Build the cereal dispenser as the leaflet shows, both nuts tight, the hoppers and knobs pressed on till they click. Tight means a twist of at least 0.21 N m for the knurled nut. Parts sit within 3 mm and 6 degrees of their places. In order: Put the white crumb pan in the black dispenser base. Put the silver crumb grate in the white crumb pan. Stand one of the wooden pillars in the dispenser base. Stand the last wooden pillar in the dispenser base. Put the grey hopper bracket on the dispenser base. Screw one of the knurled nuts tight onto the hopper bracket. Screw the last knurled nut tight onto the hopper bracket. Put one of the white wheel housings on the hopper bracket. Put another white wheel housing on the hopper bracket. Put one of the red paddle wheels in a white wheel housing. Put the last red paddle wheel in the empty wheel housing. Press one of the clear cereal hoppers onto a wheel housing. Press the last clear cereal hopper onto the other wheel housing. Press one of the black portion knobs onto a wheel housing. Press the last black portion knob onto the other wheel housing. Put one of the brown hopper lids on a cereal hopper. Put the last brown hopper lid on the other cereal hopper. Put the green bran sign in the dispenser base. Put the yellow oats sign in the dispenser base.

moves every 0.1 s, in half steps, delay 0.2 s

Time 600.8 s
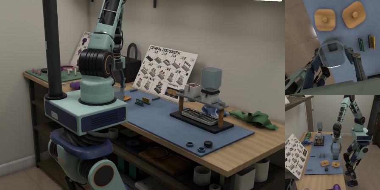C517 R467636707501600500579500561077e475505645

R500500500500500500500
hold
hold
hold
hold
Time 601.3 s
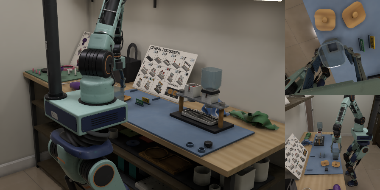C517 R467636707500600500579500561077e476505645

R500484500
R500464500
R500446500
R502436499
R510436498
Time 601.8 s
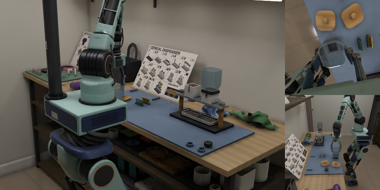C517 R467631707500600500579500561077e475503643

R520440496
R538444488
R555446481
R568446476
R576448475500498500500
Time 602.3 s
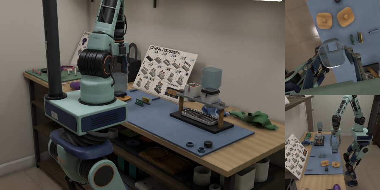C517 R473615705500600501579499561077e476496633

R578452474
R581452475
R578452479
R576454479497498499500
R577450477
